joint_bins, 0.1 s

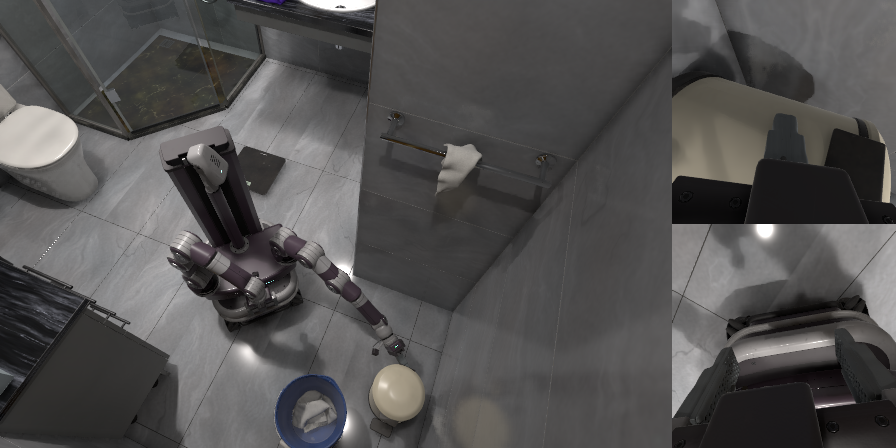R joints -42 -4 18 111 0 55 42, 286 15 385, 0 0 -100, 0 -100 0, 94. L joints 31 71 39 22 137 30 -58, 706 489 167, 93 16 -32, 31 5 95, 0. Torso joints 10. Camera 878 92 1950, -46 19 -87, 39 92 0

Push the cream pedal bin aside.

128 128 128 128 128 128 128 255 128 127 129 128 128 129 128 0 128
